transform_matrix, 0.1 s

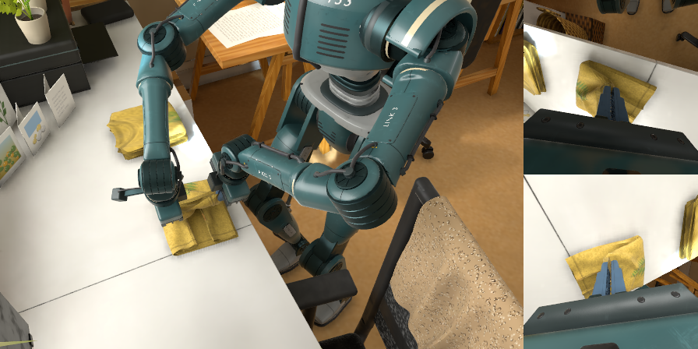R 478 -51 82, -15 -32 -94, -27 -90 34, 5. L 356 -14 81, 2 -36 -93, 25 91 -34, 3. Base. Camera 726 572 931, -42 -51 -75, -77 63 1
right matrix: 0.952 -0.268 -0.145 0.478 -0.302 -0.900 -0.316 -0.051 -0.046 0.344 -0.938 0.082; gripper: 0.005
left matrix: -0.968 0.249 0.022 0.356 0.225 0.906 -0.359 -0.014 -0.109 -0.342 -0.933 0.081; gripper: 0.003
base: 0.000 0.000 0.000

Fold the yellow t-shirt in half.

right matrix: 0.952 -0.269 -0.144 0.482 -0.302 -0.895 -0.327 -0.036 -0.041 0.355 -0.934 0.068; gripper: 0.000
left matrix: -0.969 0.247 0.019 0.359 0.223 0.902 -0.370 0.002 -0.108 -0.354 -0.929 0.067
